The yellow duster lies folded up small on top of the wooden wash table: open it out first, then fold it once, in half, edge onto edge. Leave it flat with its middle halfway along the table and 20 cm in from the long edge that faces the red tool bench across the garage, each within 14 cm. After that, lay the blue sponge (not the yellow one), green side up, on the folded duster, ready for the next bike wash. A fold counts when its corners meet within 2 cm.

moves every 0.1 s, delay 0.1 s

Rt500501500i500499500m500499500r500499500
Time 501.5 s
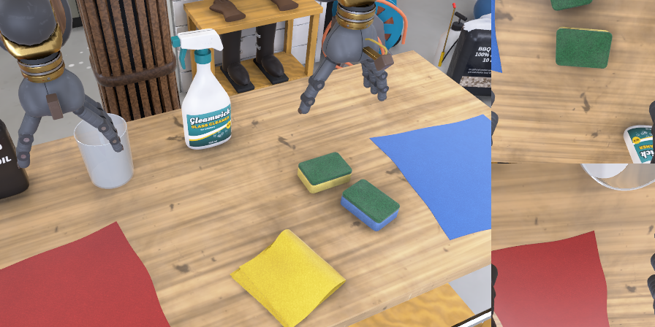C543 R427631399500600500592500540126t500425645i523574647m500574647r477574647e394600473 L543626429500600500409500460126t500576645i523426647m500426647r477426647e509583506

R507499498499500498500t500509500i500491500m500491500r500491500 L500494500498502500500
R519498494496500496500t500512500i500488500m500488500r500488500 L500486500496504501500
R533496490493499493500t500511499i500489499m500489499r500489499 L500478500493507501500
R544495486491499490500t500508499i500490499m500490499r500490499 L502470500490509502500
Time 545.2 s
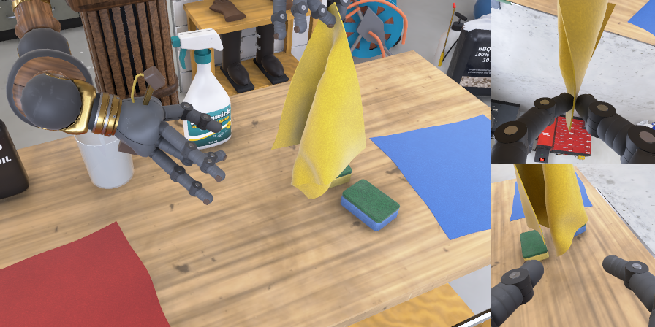C543 R488618388591540512514500401050t500466645i523603629m500533647r477603629e402621456 L530574406531582451581505559000t500511646i523422645m500494648r477422645e496593487

hold
R505504505500498500500t500504500m500495500
R511510510500496500500t500505500
R517515514500494500500t500505500m500495500
R521518517500493500500t500505500m500495500
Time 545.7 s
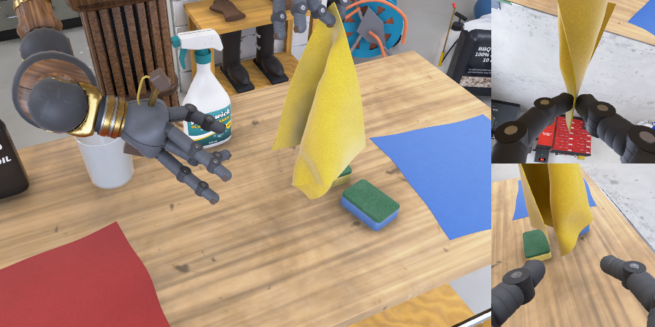C543 R491621391590540516518500402043t500469645i523603629m500529647r477603629e405620457 L529574406531582451581505559000t500511646i523422645m500494648r477422645e496593487

R523520519500492500500t500504499m500494499r500499501
R524520519500492500500t500503500m500498500r500499500
R526516518500495500500t500505499i500499501m500494498r500499501
R527512516500497500500t500501500i500499500m500501500r500501499
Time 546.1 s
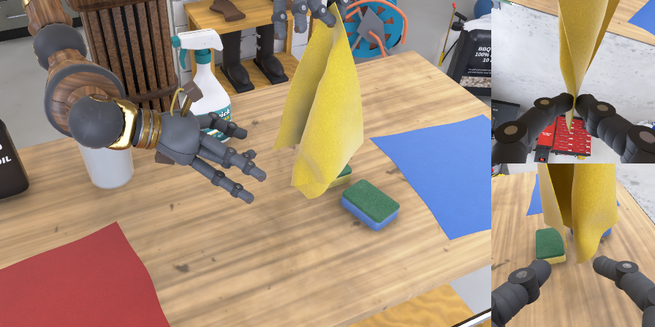C543 R501630399588539527529500404034t500473645i523603629m500524646r477602630e411619459 L530574406531582451581505559000t500511646i523422645m500494648r477422645e496593487

R525507513
R520503510i500501499
R514503507i500502498
R510501505
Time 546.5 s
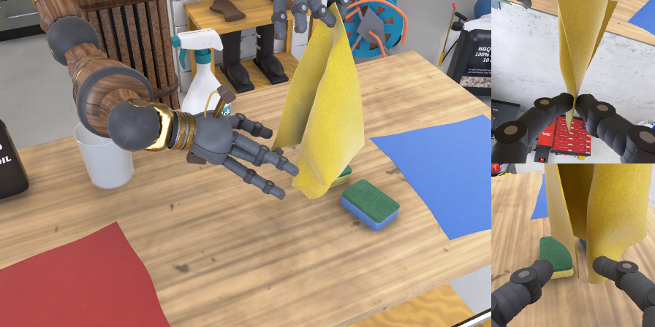C543 R511633405587539529531500405033t500474645i523599632m500525646r477603629e416617461 L530574406531582451581505559000t500511646i523422645m500494648r477422645e496593487

R505500503i500504496
Ri500503498
hold
R500499500i500504497
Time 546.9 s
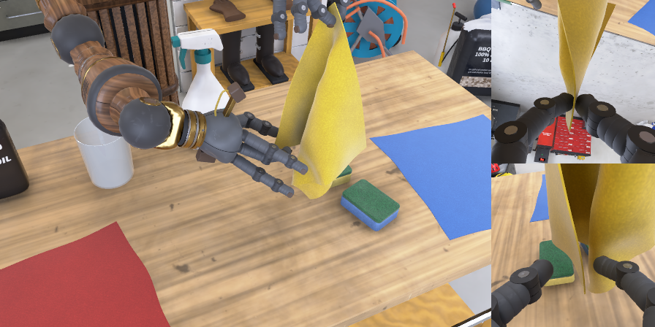C543 R514633406588539528531500405033t500474645i523600632m500525646r477603629e417616462 L530574406531582451581505559000t500511646i523422645m500494648r477422645e496593487

Rt500504500m500496500
Ri500501499
Rt500504500m500496500
Rt500504500m500496500
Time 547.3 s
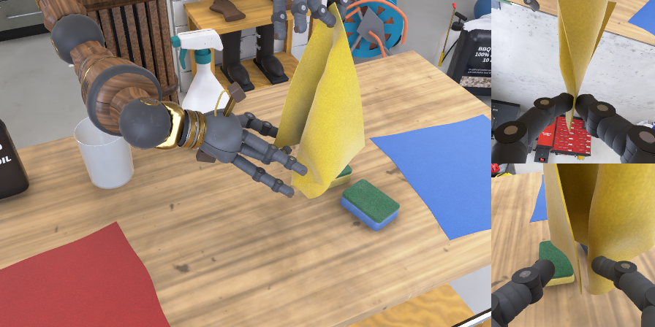C543 R514633405588539528531500405028t500477645i523601630m500522646r477603629e417616462 L530574406531582451581505559000t500511646i523422645m500494648r477422645e496593487

Rt500504500m500496500
Rt500504500m500496500
Rt500504500m500496500
Rt500504500m500496500
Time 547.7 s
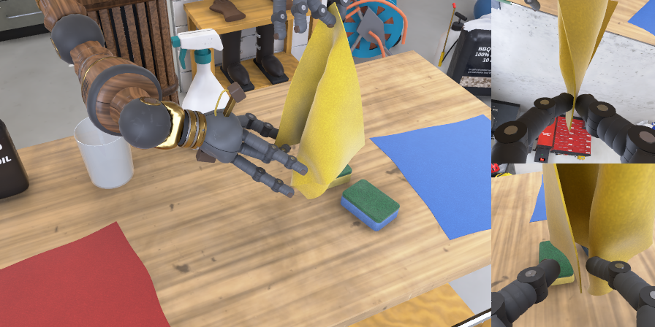C543 R514633405588539528531500405019t500481645i523601631m500517646r477603629e417616462 L530574406531582451581505559000t500511646i523422645m500494648r477422645e496593487

Rt500504500m500496500
Rt500504500m500496500
Rt500504500m500496500
Rt500504500m500496500
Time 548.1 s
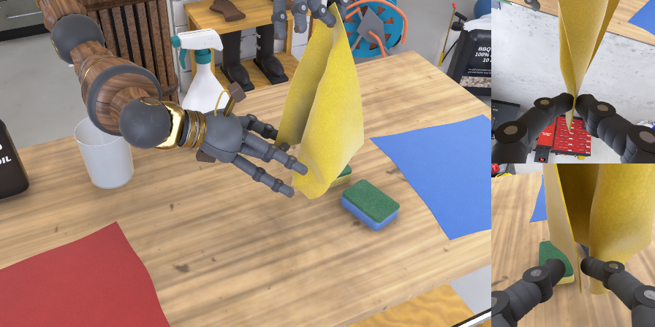C543 R514633405588539528531500405010t500485645i523601631m500513646r477603629e417616462 L530574406531582451581505559000t500511646i523422645m500494648r477422645e496593487

Rt500504500m500495500
Rt500504500m500495500
Rt500504500m500495500
Rt500504500m500495500
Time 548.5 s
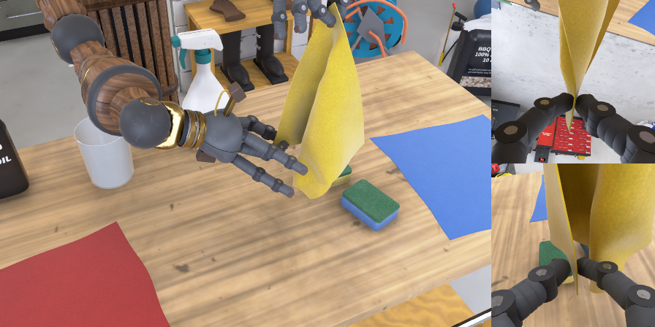C543 R514633405588539528531500405001t500489645i523601631m500508647r477603629e417616462 L530574406531582451581505559000t500511646i523422645m500494648r477422645e496593487

Rt500505500m500494500
Rt500506499m500493499
Rt500503499m500496498
Rt500507497i500501499m500490496r500498502
Rt500510495i500498502m500485493r500494505
Rt500512495i500494504m500482492
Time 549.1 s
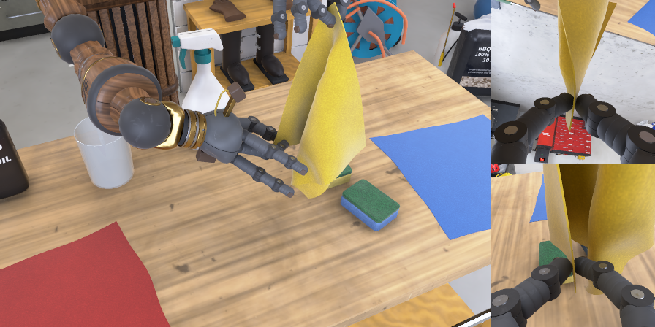C543 R514633405588539528531500405000t500490646i523600632m500507648r477601631e417616462 L530574406531582451581505559000t500511646i523422645m500494648r477422645e496593487

Ri500493506r500494505
Ri500493505r500494505
Ri500496503r500494505
Ri500497502r500493505
